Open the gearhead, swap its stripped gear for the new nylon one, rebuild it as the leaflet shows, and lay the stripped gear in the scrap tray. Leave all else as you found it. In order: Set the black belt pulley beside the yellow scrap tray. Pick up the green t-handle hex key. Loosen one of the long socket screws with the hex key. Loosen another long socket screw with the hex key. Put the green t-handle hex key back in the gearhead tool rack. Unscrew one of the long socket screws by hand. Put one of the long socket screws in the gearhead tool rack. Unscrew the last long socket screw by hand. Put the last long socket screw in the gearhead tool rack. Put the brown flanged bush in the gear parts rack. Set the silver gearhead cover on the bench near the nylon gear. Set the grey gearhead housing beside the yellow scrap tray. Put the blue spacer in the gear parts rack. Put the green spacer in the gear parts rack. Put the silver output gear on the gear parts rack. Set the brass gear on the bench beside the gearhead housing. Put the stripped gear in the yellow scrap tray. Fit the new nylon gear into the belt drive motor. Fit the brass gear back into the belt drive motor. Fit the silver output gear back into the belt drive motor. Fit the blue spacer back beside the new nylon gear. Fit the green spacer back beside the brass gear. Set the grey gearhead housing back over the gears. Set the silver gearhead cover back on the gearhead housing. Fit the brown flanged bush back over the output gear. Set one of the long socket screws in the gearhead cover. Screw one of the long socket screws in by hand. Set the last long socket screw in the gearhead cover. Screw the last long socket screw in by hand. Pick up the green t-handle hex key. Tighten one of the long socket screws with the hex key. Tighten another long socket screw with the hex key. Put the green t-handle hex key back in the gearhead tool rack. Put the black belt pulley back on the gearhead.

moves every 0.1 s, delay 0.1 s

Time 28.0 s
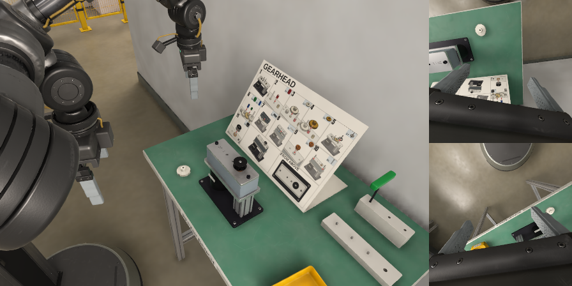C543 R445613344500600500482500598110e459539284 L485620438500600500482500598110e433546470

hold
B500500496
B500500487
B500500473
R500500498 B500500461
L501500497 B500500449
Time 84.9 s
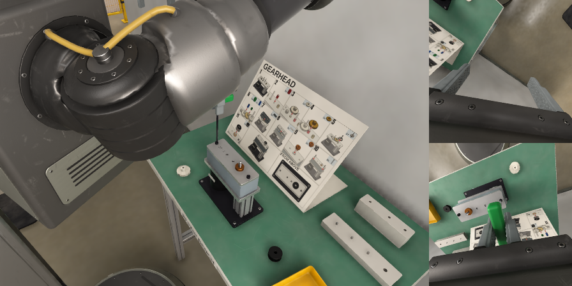C543 R503615402499600500463500593017e549520371 L458579481500600500417500556110e399505466

R499500500500550500500
R500500500500549500500e501501499
R500500500500549500500e501500499
R500499500500549500500e501500499
R500500499500550500500e501502500
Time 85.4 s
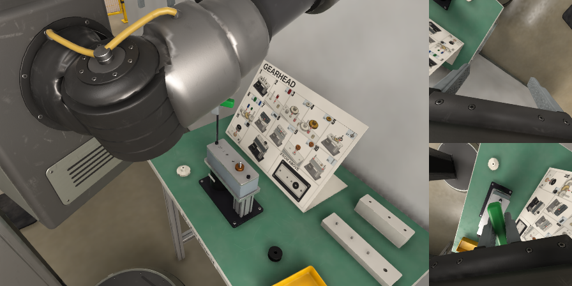C543 R503615402499600500544500590017e550522370 L458579481500600500417500556110e399505466

R500500499500550500500e501502500
R500500500500549500500e501502501
R500500500500549500500e500502501
R501500501500550500500e496492501
R500500500500550500500e495490501
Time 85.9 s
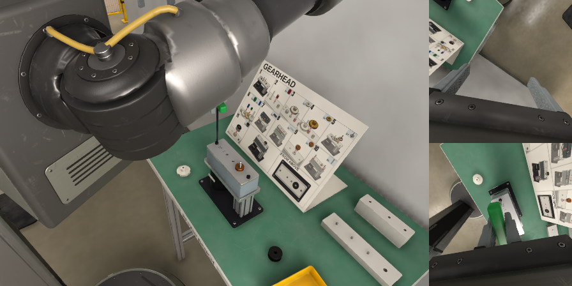C543 R503615402500600501596500526017e550522370 L458579481500600500417500556110e399504466

R499499500500549499500e496493502
R499499499500550500500e498500502
R500499499500549500500e500501501
R500500500500550500500e500502501
R500500500500550500500e500503501
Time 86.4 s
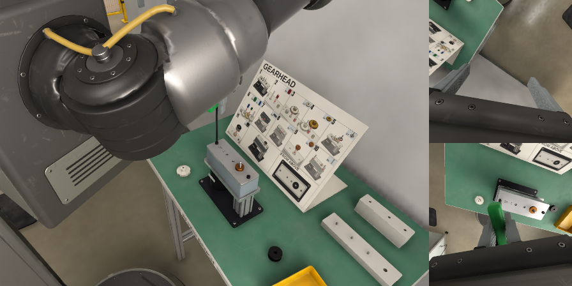C543 R503615402501600501583500444017e549520371 L458579481500600500417500556110e399504466

R500500499500549500500e500503501
R500499499500549500500e500502500
R500500499500549500500e500503501
R500500500500550500500e499501501
R500500500500549500500e496492501
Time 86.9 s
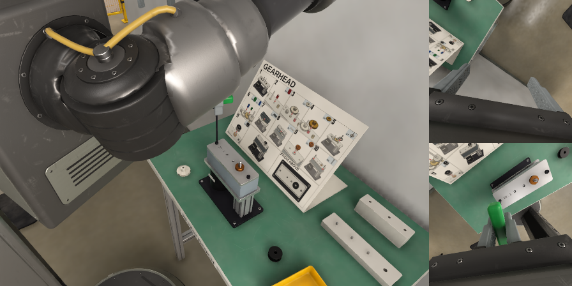C543 R503615401501600500512500401017e549522371 L458579481500600500417500556110e399505466

R499500500500549500500e495491501
R499499500500549500500e498495500
R499499499500549500500e501501500
R500500499500550500500e502503499
R500500500500542500500e502503499
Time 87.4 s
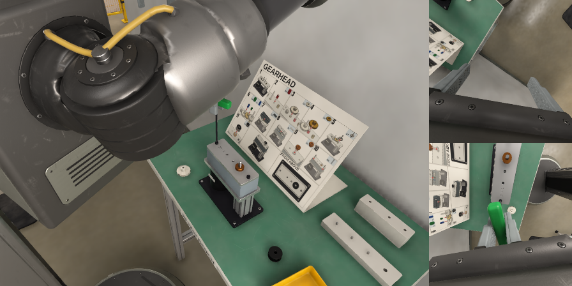C543 R503615401501600499433500426017e548520372 L458579481500600500417500556110e399505466

R501500500500525501500e501502499
R501499500500509501500e501500499
R500500500500502500500
R499500500
hold
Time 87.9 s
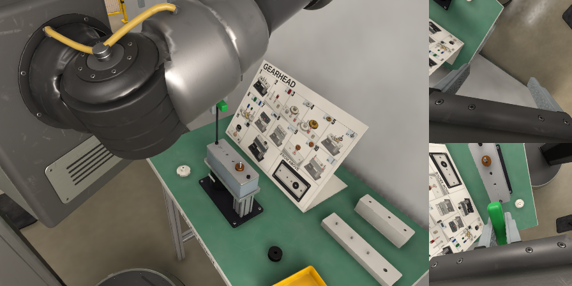C543 R503615401500600499410500457017e549520371 L458579481500600500417500556110e399505466

hold
hold
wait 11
R500501501
hold
R499502500
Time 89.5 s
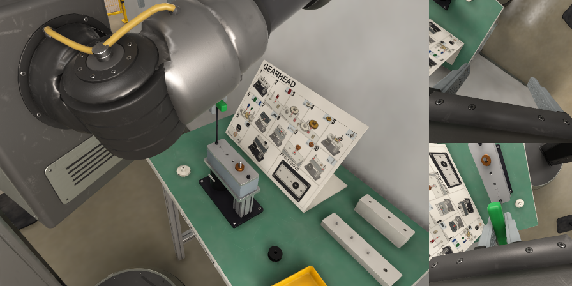C543 R503615402500600499410500457017e549520371 L458579481500600500417500556110e399505466

R499502500
R499503500
R500502500
R500502499
hold
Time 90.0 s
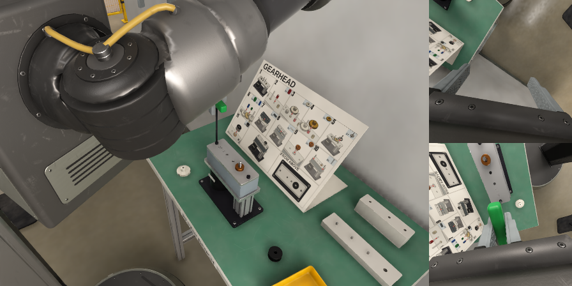C543 R503616402500600499410500457017e548521372 L458579481500600500417500556110e399505466

hold
hold
R500502500
R500500500500500500500
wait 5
R500501500
hold
hold
R500502500500499500500
R500502500500496500500
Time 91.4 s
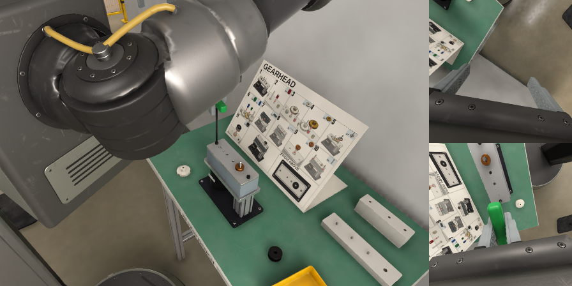C543 R503616402501600499410500457017e548521372 L458579481500600500417500556110e399505466

R500501500500493500500
R500501500500491500500
R500502500500491500500
R500502500500491500500
R500501500500491500500
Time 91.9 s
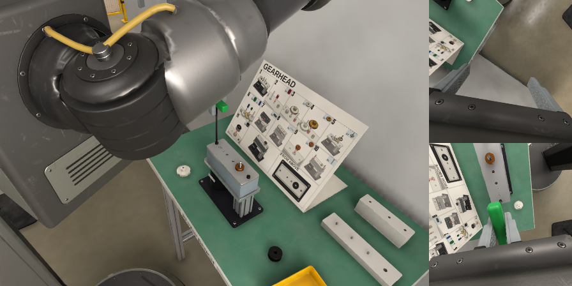C543 R503616402501600499415500447017e548521372 L458579481500600500417500556110e399505466

R500501500500490500500
R500502500500491500500
R500502500500491500500
R500501500500491500500
R500501500500491500500
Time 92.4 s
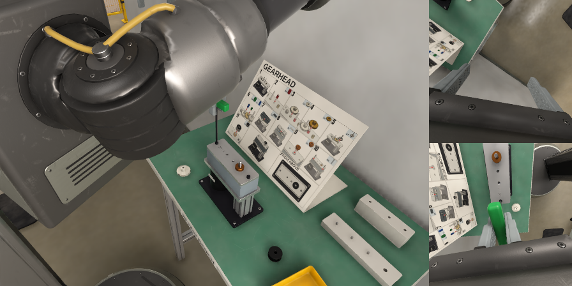C543 R503616402501600499424500435017e548521372 L458579481500600500417500556110e399505466

R500502500500491500500
R500502500500491500500
R500501500500491500500
R500501500500491500500
R500502500500491500500
